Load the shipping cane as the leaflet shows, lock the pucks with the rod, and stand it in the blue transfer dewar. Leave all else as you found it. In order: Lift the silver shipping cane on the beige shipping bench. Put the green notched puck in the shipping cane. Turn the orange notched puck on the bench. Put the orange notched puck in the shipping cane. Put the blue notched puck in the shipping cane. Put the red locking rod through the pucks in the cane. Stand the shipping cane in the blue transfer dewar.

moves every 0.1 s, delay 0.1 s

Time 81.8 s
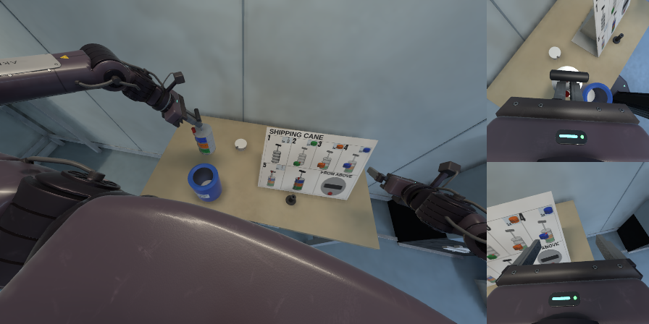C559 R621623309529564571593500462110e616573183 L459610355554583515527499404007e381531285

L500480461501518499500
L499486459501518499500
L498491458501517499500
L497496458501517499500
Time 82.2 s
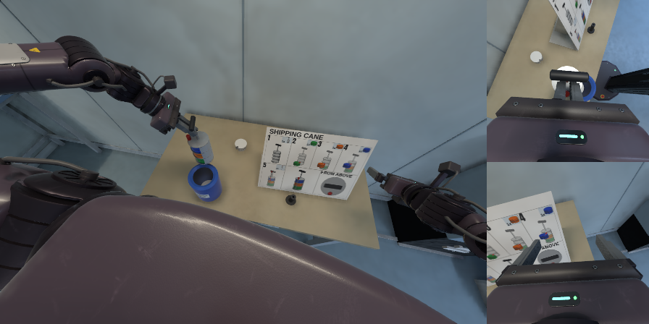C559 R621623310529564571593500462110e616573183 L459604338557582500501500400007e382520276

L497500461500515500500
L497501469500511500500
L498500480500507499500
L498498491500504499500
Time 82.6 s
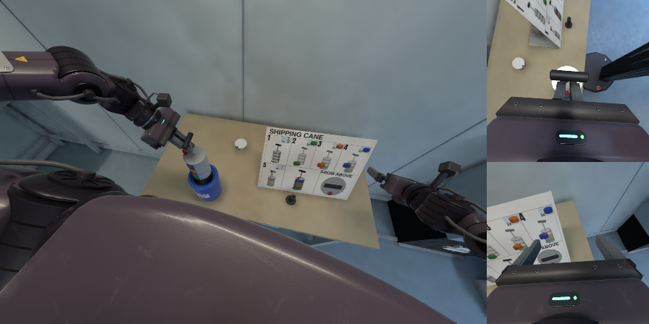C559 R621623310529564571593500462110e616573184 L458605324556582489481500402007e383514270

L499497496
hold
hold
hold
hold
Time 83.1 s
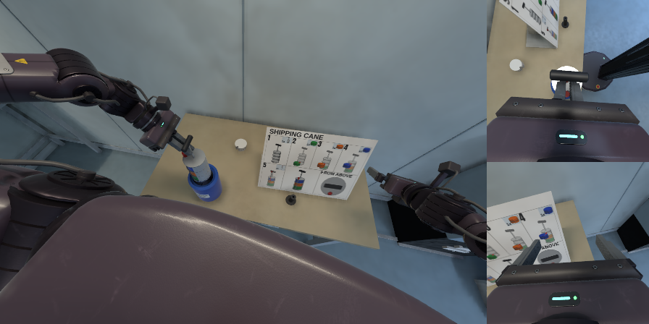C559 R621623310529564571593500462110e616573183 L458606322555582488479500402007e383513269

L499496498500500498500
L500496498
hold
hold
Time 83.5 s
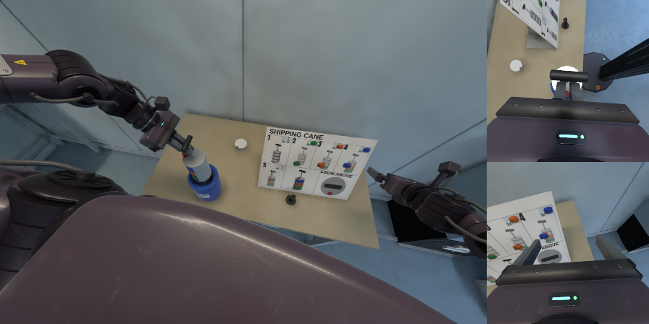C559 R621623310529564571593500462110e616573184 L458606322556582488479500402007e383513269

hold
L499503499
L499509500
L499511500
L499510499
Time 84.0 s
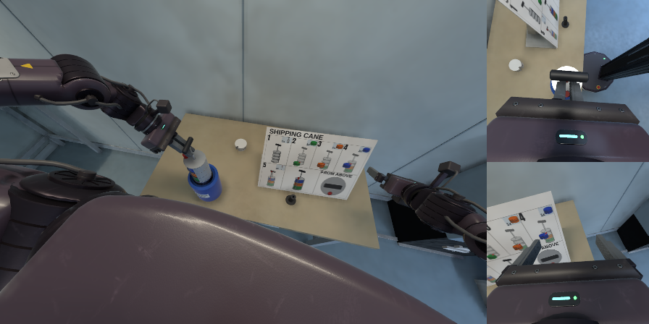C559 R621623310529564571593500462110e616573184 L458609322556582488479500402007e383514271

L499511498
L500512499
L499517499
L499522498
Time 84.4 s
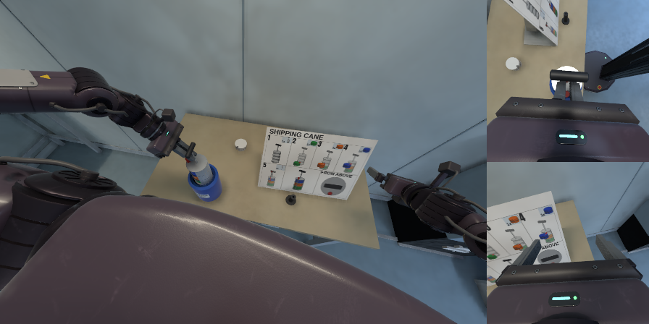C559 R621623310529564571593500462110e616573184 L458616323556582488479500402007e382517275

L499525498
L500524499
L500524498
L499524498
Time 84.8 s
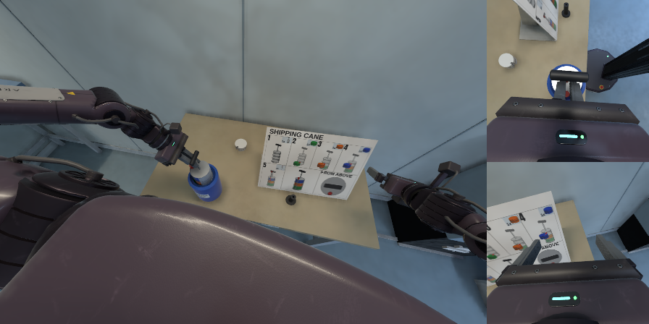C559 R621623310529564571593500462110e616573183 L458628323556582488479500402007e381525281

L499524498
L500522499
L500516498
L500509498
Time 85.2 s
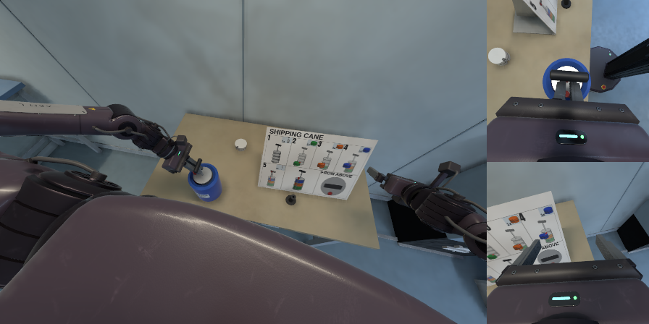C559 R621623310529564571593500462110e616573183 L458641323556582488479500402007e380534286

L500504498
L499502499
L499500499
hold
